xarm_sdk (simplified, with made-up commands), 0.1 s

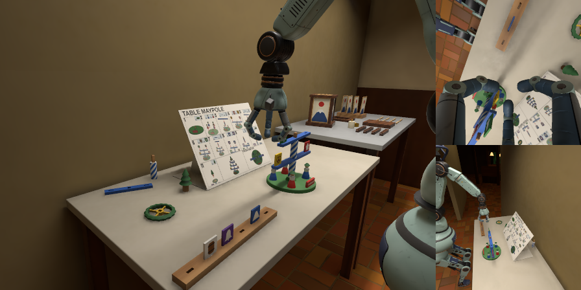R 378 -29 212, 4 -1 -100, 100 0 4, 34, tips 0 -25 132, 22 12 132, -21 12 132. Base. Camera -11 609 393, 65 -72 -26, -74 -68 2
arm.set_servo_cartesian([377.5, -29.4, 212.2, 177.7, 0.8, 90.1])
arm.set_gripper_position(201)
arm.move_thumb(0.0, -25.0, 132.3)
arm.move_index(21.6, 12.3, 132.4)
arm.move_middle(-21.4, 12.3, 132.1)
base.move(0.0, 0.0, 0.0)

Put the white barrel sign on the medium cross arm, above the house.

arm.set_servo_cartesian([369.6, 19.0, 190.2, 177.8, 0.2, 90.6])
arm.set_gripper_position(205)
arm.move_thumb(0.0, -25.6, 132.6)
arm.move_index(21.3, 12.1, 132.4)
arm.move_middle(-21.5, 12.3, 132.0)
